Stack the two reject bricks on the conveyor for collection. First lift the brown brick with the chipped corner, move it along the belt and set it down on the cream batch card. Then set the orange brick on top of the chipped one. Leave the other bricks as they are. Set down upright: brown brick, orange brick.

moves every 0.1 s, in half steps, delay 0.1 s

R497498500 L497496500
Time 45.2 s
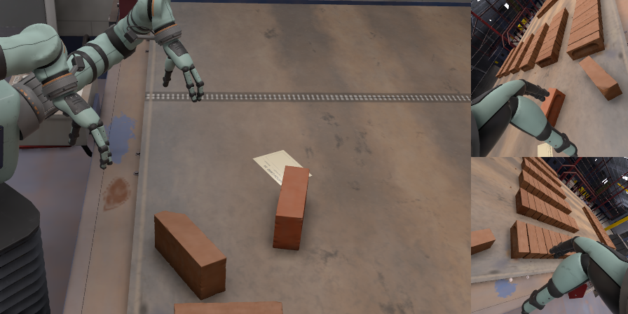C533 R441681529500600500575500434081t513490603i518589604m503589605e361639501 L477696620500600500425500566080t513510603i518411604m503410605e431696686

L497498500
R496496499 L500502500500504500500
R496496499 L504510501502508501500e507514498
L510520504500514503500e512526495
L516530503499522504500e512532495
L521542500499528504500e520542489
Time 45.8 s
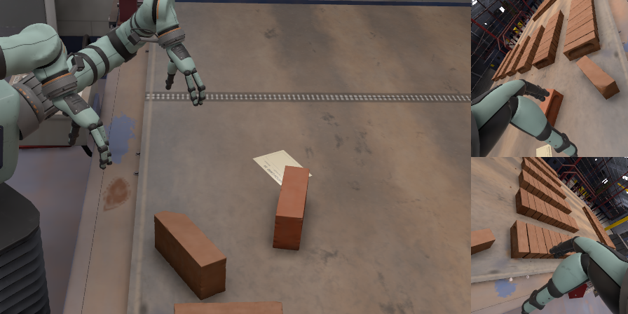C533 R441681529500600500575500434081t513490603i518589604m503589605e361639501 L478699620499600500429499571080t513510603i518411604m503410605e433699686

L525550493499532504500e527548484
Re503502500 L527558481496540505500e532552478
L528566468495548503500e538556469
L525570453494552500500e543560460
L523574437494558498500e550556448
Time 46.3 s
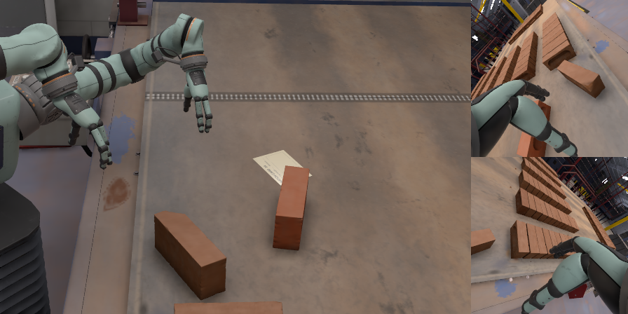C533 R441681529500600500575500434081t513490603i518589604m503589605e361639500 L486715617494600499459498591080t513510603i518411604m503410605e440712681

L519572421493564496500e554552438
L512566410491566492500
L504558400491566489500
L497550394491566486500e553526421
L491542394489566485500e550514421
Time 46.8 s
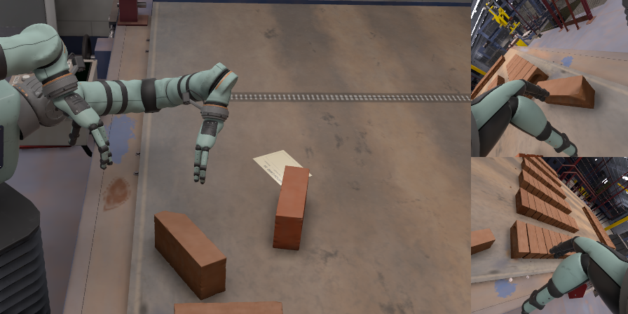C533 R441681529500600500575500434081t513490603i518589604m503589605e361639500 L491735594496600496519505598080t513510603i518411604m503410605e455724663

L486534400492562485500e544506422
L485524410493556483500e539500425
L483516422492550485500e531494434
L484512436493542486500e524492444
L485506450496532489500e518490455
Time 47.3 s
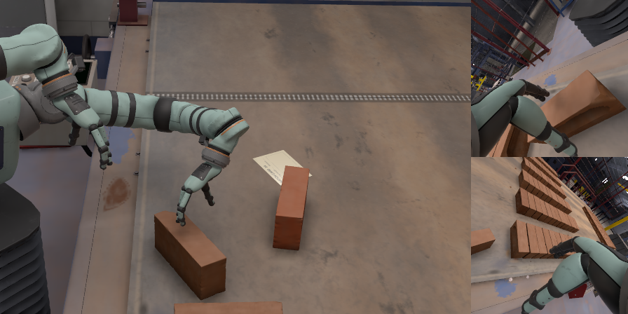C533 R441681529500600500575500434081t513490603i518589604m503589605e361639501 L489745567505599489570504571080t513510603i518411604m503410605e466725643

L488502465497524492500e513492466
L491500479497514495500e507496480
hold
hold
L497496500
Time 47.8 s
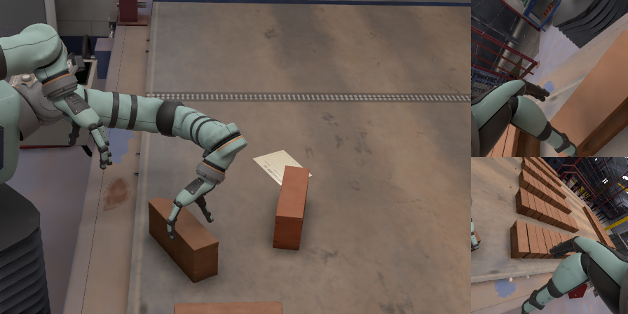C533 R441681529500600500575500434081t513490603i518589604m503589605e361639501 L487747558509599485583501556080t513510603i518411604m503410605e469722636

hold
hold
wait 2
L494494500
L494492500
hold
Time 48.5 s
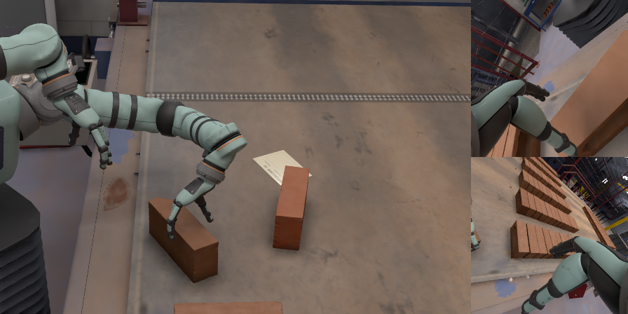C533 R441681529500600500575500434081t513490603i518589604m503589605e361639501 L487746558509598485583501556080t513510603i518411604m503410605e469722636

hold
hold
L490496518500502500500
L483494538
L475496553500500503500
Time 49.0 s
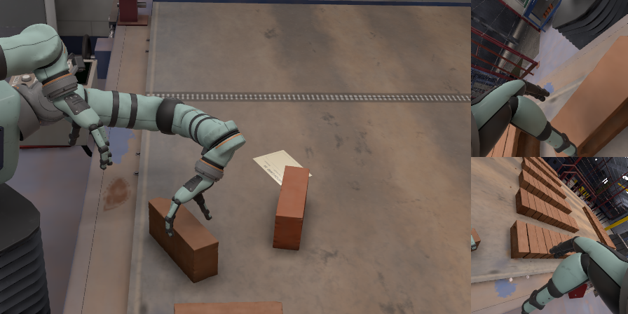C533 R441681529500600500575500434081t513490603i518589604m503589605e361639501 L486746561509598485583501556080t513510603i518411604m503410605e469722637

L470502559499500507500
L477524541
L488544516
L496542505
L499528502502500501500
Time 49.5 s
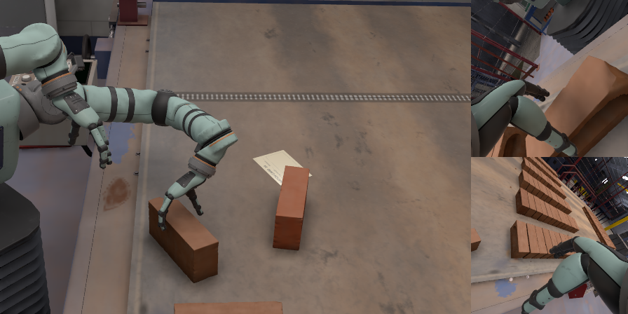C533 R441681529500600500575500434081t513490603i518589604m503589605e361639501 L481753571506599485583504556080t513510603i518411604m503410605e464723649

L496510502
L496500502
hold
hold
L497500500t500498501i500502501m500503500
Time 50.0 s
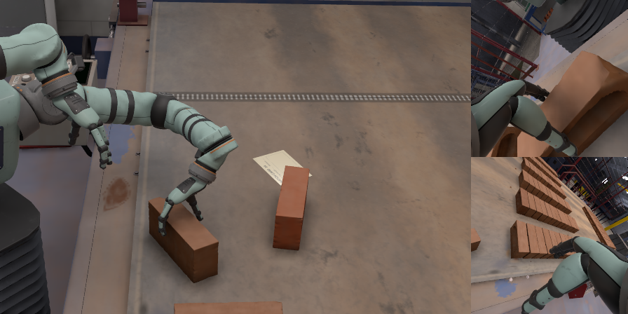C533 R441681529500600500575500434081t513490603i518589604m503589605e361639501 L481756572506599485583504556080t513510603i518411604m503410605e463726650

L499504502t500495501i500505501m500505500
L499504502m500505500
L499502502t500494500i500505500m500505500
Lt500494500i500505500m500505500
Lt500495500i500505500m500505500
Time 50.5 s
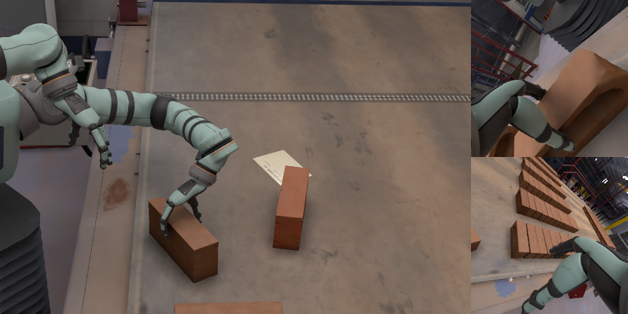C533 R441681529500600500575500434081t513490603i518589604m503589605e361639501 L481757572506599485583504556074t513504604i518418605m504417605e463726650

Lt500494500i500505500m500505500
Lt500494500i500505500m500505500
Lt500494500i500505500m500505500
Lt500499500i500505500m500505500
Li500501500m500505500
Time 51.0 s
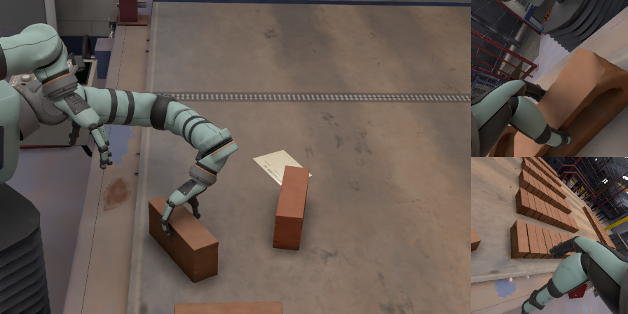C533 R441681529500600500575500434081t513490603i518589604m503589605e361639501 L481757572505599485583504556060t513497604i518425605m504425605e463726650

Lt500491500i500505500m500502500
Lt501474498i500515500m500506500
Lt502460492i499524497m500512498
Lt503457489i499527496m500514498
L496496499i499529495m500516497
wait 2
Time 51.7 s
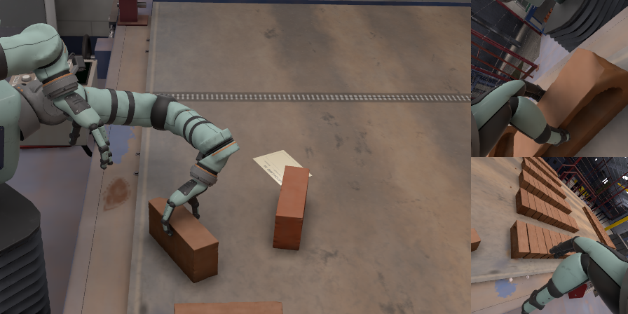C533 R441681529500600500575500434081t513490603i518589604m503589605e361639501 L482757572505599485583504555055t513494604i517426605m503425605e463726650

L496490499
L494486498
L495482496
R494496500 L497478497
L496470499
L494462498
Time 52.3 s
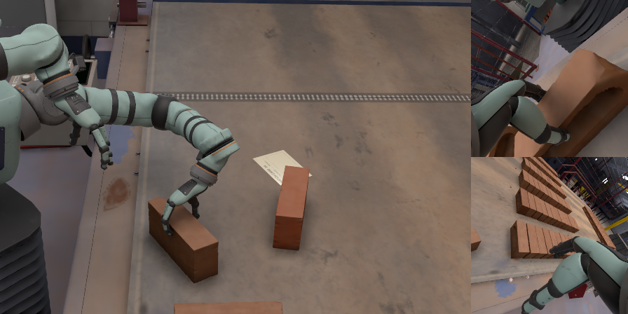C533 R442681529500600500575500434081t513490603i518589604m503589605e361639500 L482757572505599485583504555055t514494605i518426605m504425605e463726649

L494456500
L493454502
L495444503
L495452503
L496468502
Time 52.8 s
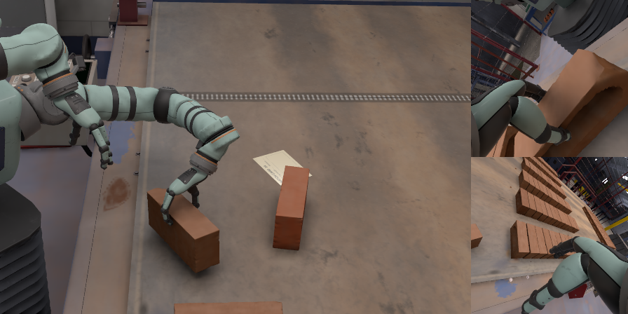C533 R442681529500600500575500434081t513490603i518589604m503589605e361639501 L482748572506599485583504556055t515494605i517426605m503425605e464721650

hold
L494484500
hold
L493482505
L497482516500494500500
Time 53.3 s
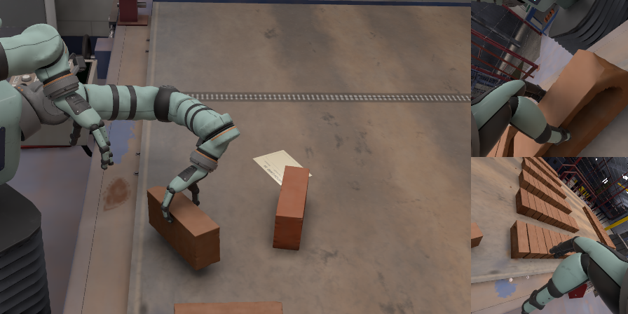C533 R442681529500600500575500434081t513490603i518589604m503589605e361639501 L482748572506599485583504556055t515494605i517426605m503425605e464720650

L500482527500486500500
L504480541500480500500e480500535
L507480553500474500500e473498543
L509482566500468500500e466484555
L514480576500466500500e459474562
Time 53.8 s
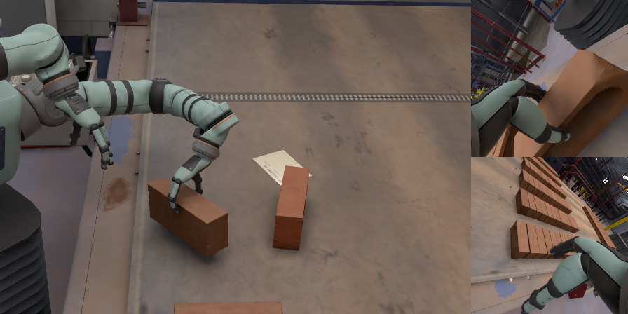C533 R442681529500600500575500434081t513490603i518589604m503589605e361639501 L485747582508599486571504570055t515494605i517426605m503425605e459720659

L515480574501464498500e457482555
L515480568503462500500e461490545
L518480568502462501500e460496540
L521484571500464500500e463502534
L524482573500462500500e462504531
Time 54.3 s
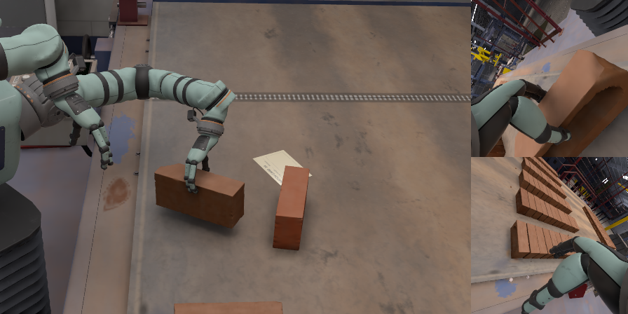C533 R442681529500600500575500434081t513490603i518589604m503589605e361639500 L491746603512599489542504590055t515494605i517426605m503425605e447718674

L524484573502462501500e468504525
L528482572503462500500e472502520
L530482569501462498500e474502517
L530482566501462498500e480498514
L531482564501462498500e486498509
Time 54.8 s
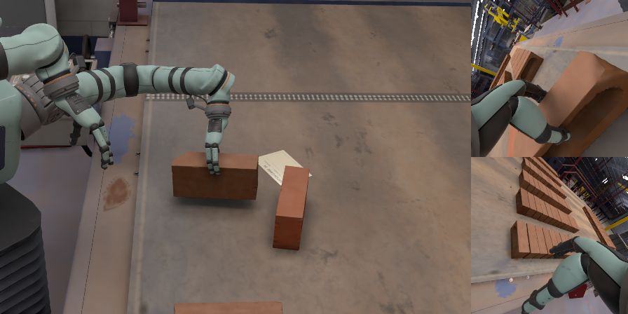C533 R442681529500600500575500434081t513490603i518589604m503589605e361639500 L500747623515599495507504600055t515494605i517426605m503426605e436721682

L535480560500462500500e493498505
L538480557500462500500e497492503
L542480555501462498500e503490500
L548480555501462498500e510492495
L549482553501462498500e517486493
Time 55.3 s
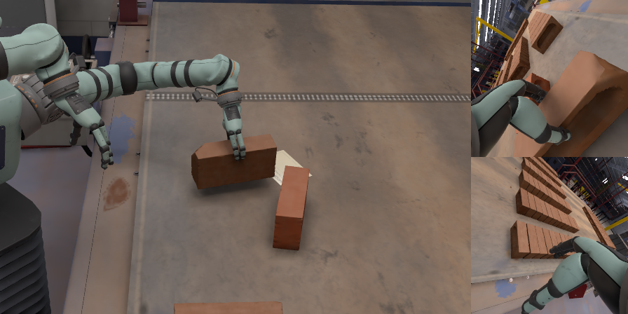C533 R442681529500600500575500434081t513490603i518589604m503589605e361639500 L512747640515599501471504596055t515494605i517426605m503426605e433721684

L550484552501462498500e519488490
L552482547501464498500e526486485
L551480542501466498500e527480484
L548482536500468497500e529482482
L545482534501470496500e530484481
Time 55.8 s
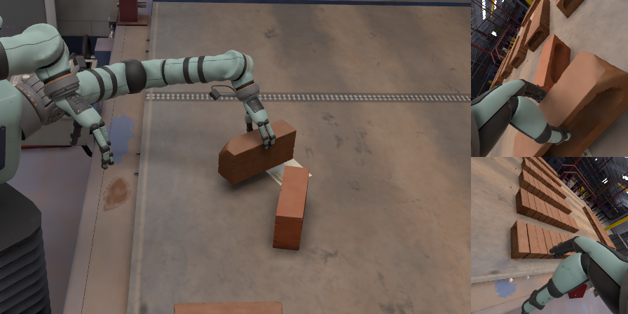C533 R442681529500600500575500434081t513490603i518589604m503589605e361639500 L528748655513599506440503580055t515494605i517426605m503426605e438718681

L540482530503472497500e531482479
L537482527501474498500e531484477
L535486527500484497500e533492471
L530494526500494497500e539498465
L524502521e534502464
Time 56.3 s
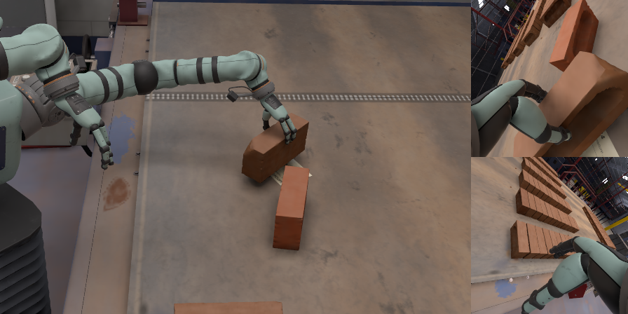C533 R442681529500600500575500434081t513490603i518589604m503589605e361639500 L540750664512599508425503566055t515494605i517426605m503426605e445715676

L517508514501500496500e530510468
L508508507e518512476
L498504499500500497500e512510484
L494500495e508508488
L494504495e506508490
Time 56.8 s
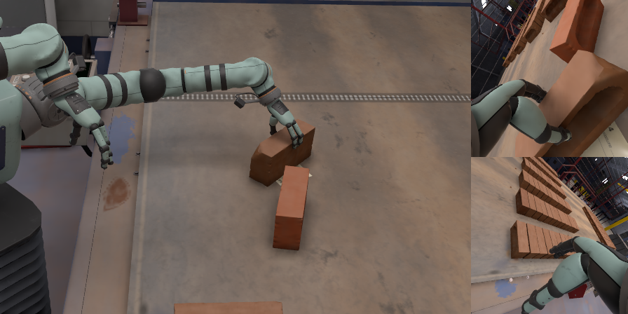C533 R441681529500600500575500434081t513490603i518589604m503589605e361639500 L545756667514599508425505566055t515494605i517426605m503426605e451718670

L495504493500500500500e507506492
Le505504494
hold
L495502496
L497514497t502467493i501521497m501511498
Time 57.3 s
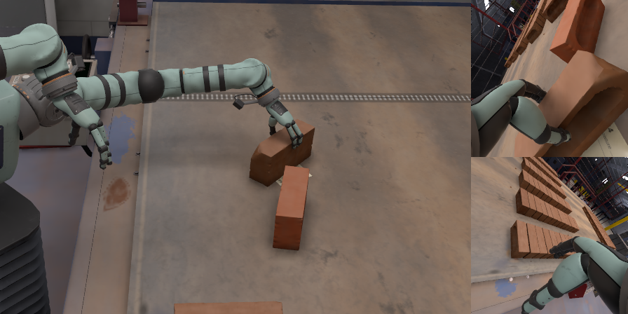C533 R441681529500600500575500434081t513490603i518589604m503589605e361639500 L545757667515599507424507565055t514494605i516426605m503426605e451719670

L498512496t500489500i500507500m500504500
L498508496t500499500i500499500m500499500
Lt500499500i500498500m500498500
L498504496t500499500i500497500m500496500
L497498497t500499500i500496500m500496500
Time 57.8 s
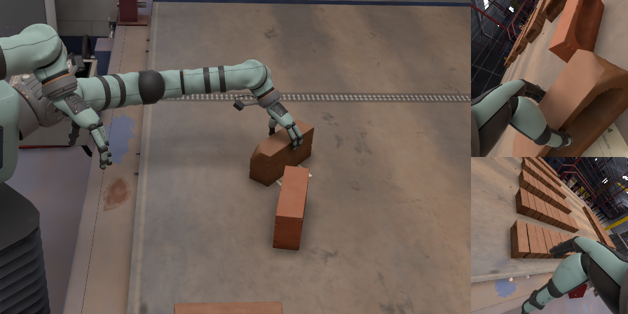C533 R441681529500600500575500434081t513490603i518589604m503589605e361639500 L545758667514599507424506565061t513499604i516426605m503426605e451719669

Lt500503500i500494500m500494500
L495496496t500508500i501489500m500490500
L494494498t499513498m501488500
L493482499t499512497i501492499
L493464499t500506498
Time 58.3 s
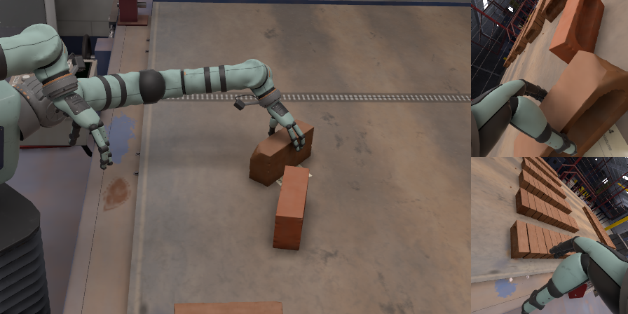C533 R441681529500600500575500434081t513490603i518589604m503589605e361639500 L545757667514599507425506565080t513510603i517413605m503413605e451719669

L495442493500498500500t500499500
L496430480500494500500t500497501
L498438451502486501500e498458509
L499454419502478501500e499460507
L497470400500474500500
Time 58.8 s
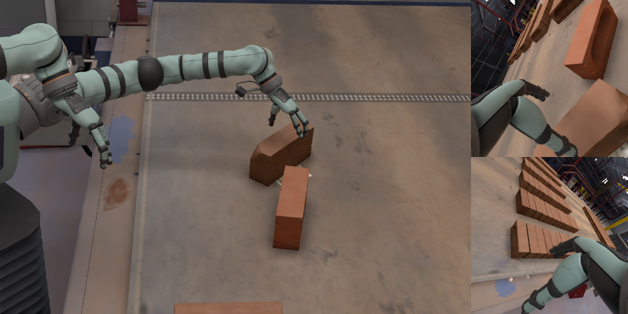C533 R441681529500600500575500434081t513490603i518589604m503589605e361639500 L545742659513599510419505559080t513511603i517412604m504410605e450711672

L498482395498474499500
L498494398500476500500
L500500399499476502500
L502498403497476500500
L502496403498476499500
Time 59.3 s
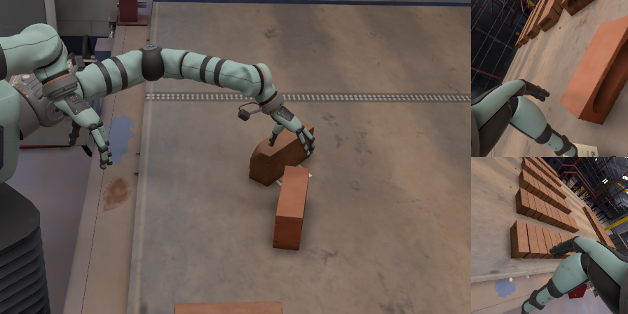C533 R441681529500600500575500434081t513490603i518589604m503589605e361639500 L545740630509599513407504538080t513511603i517412604m504410605e454701668

L503502405500476500500
L504508410500478500500
L502514425500482500500
L499518443500486497500
L499516465
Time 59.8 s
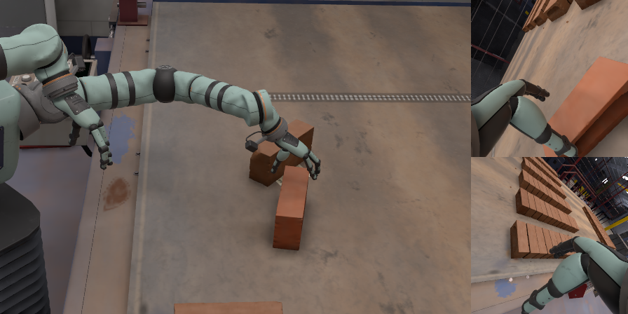C533 R441681529500600500575500434081t513490603i518589604m503589605e361639501 L547744607506599515402503518080t513511603i517412604m504410605e464708654

L497510482
L495504493500500500500
hold
L497496500
hold
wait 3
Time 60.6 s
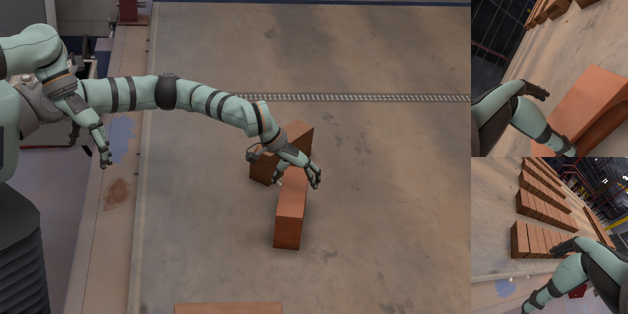C533 R441681529500600500575500434081t513490603i518589604m503589605e361639501 L547747603506599515401504516080t513511603i517412604m504410605e466712650

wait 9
L496508502
L497522503
L499530502
L499532502
L499524502
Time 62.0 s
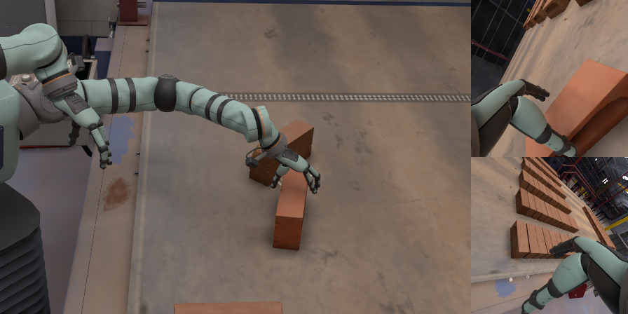C533 R441681529500600500575500434081t513490603i518589604m503589605e361639501 L547751604506599515401504516080t513511603i517412604m504410605e465713650

L497514503
L495506503
hold
hold
hold
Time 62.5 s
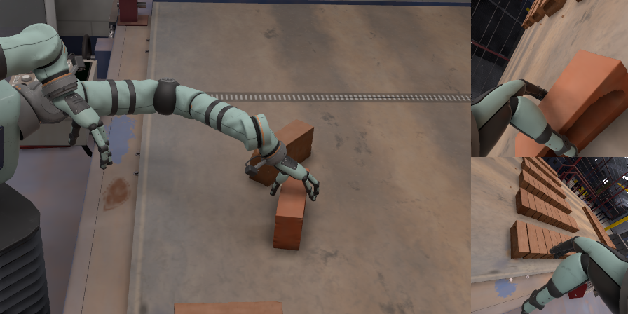C533 R441681529500600500575500434081t513490603i518589604m503589605e361639501 L547756604506599515401504516080t513511603i517412604m504410605e465715650

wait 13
L497500497t500491502i500503501m500503500
L497504497t500489502i500505501m500505500
L497504497i500505501m500505500
Lt500494500m500505500
L494498498t500496500i501496499m500505500
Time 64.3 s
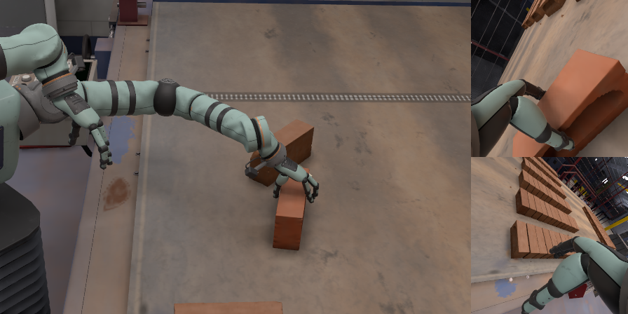C533 R441681529500600500575500434081t513490603i518589604m503589605e361639501 L547757604506599515401504516073t513502605i517417606m504415605e465716650

Lt500502500m500505500
Lm500505500
L497496500m500505500
Lm500505500
Li500499500m500505500
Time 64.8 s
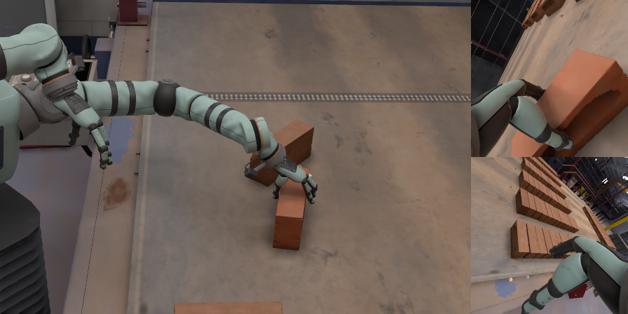C533 R441681529500600500575500434081t513490603i518589604m503589605e361639501 L547758604506599515401504516072t513503605i518414605m504422605e465716650

Lm500505500
Lt500494501i500503501m500502500
Lt501477501i499514503m500507500
Lt502462496i499524503m500512498
Lt502460494i499526502m500515498
Lt502462493i499524501m500517497
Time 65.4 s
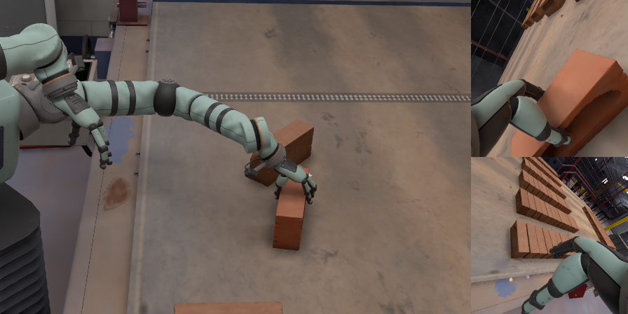C533 R441681529500600500575500434081t513490603i518589604m503589605e361639501 L547758604506599515401504516061t513496605i518420607m504425605e465716650

Lt502462492
Lm500517497
Li500520500
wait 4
Li499516501
L496492499
hold
Lt501462493i500519500
hold
hold
L497488500
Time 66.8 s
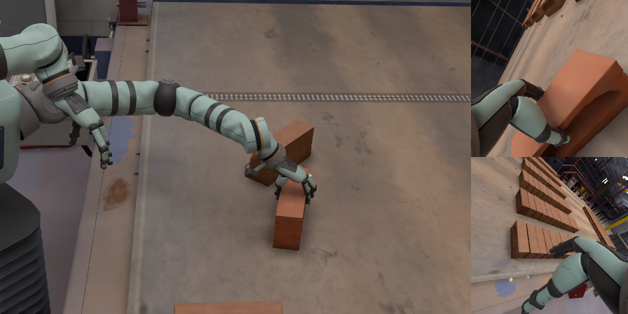C533 R441681529500600500575500434081t513490603i518589604m503589605e361639500 L547758604506599515401504516057t513496605i517425607m503426605e465716650

L497484500
L494480500
L494474500
L496464502
L493456502t502461492i499519500m500515497
L492450501
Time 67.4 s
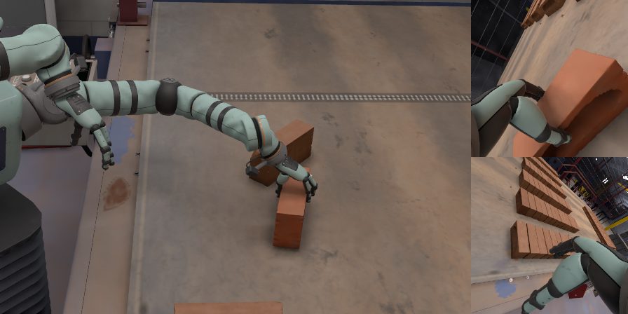C533 R442681529499600500575500434081t513490603i518589604m503589605e361639500 L547756604506599515401503516057t513496605i518425607m504426605e465715651

L491438498
L494444498
L497458497
hold
L494480500
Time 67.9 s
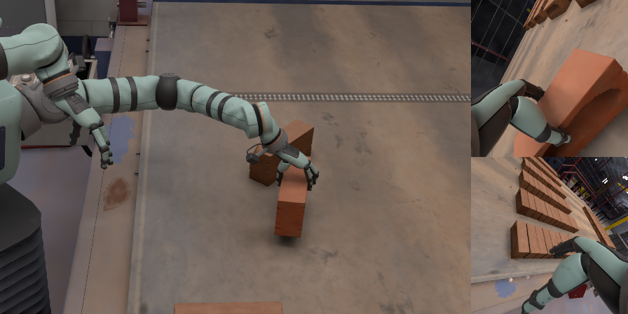C533 R442681529500600500575500434081t513490603i518589604m503589605e361639500 L547747604506599515401503516057t514496605i518425607m504426605e465712650

hold
hold
hold
hold
L491480498
hold
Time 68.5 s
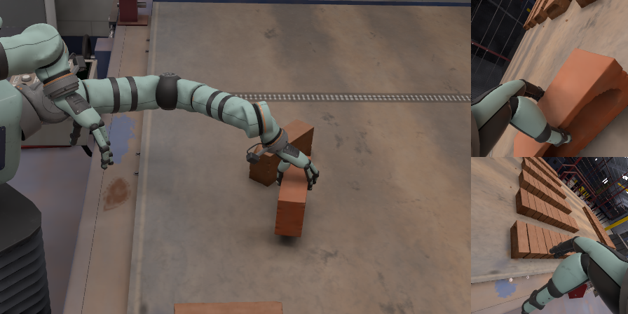C533 R442681529500600500575500434081t513490603i518589604m503589605e361639500 L547748604506599515401503516057t514496605i518425607m504426605e465711650

hold
L490466505500502500500
L491448513500506500500
L492432525500512497500
L491424537500514497500
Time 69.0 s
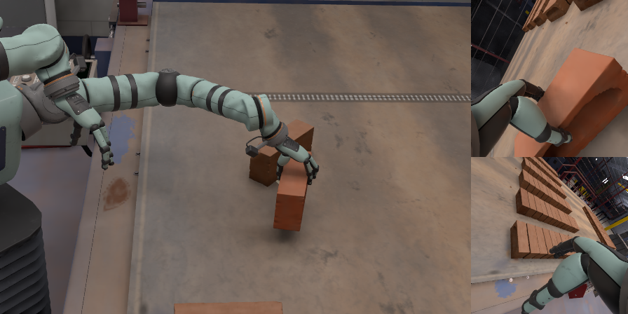C533 R442681529500600500575500434081t513490603i518589604m503589605e361639500 L547743606506599515402503519057t514496605i517425607m504426605e465709652

L490422555500516500500
L488424572500520500500
L488434587500522500500
L487444597500522500500e470462535
L487456603500520500500e471480530
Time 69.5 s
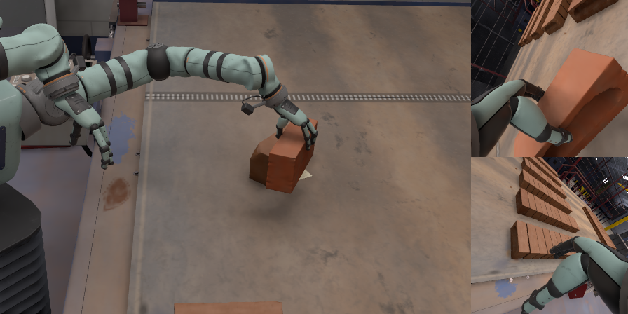C533 R442681529500600500575500434081t513490603i518589604m503589605e361639500 L546728625509599513407503537057t515496605i517425607m504426605e458697663

L487464603501520498500e482504524
L486474602501522498500e486524519
L481482598500520500500
L481486589502518501500
L483484578502516501500
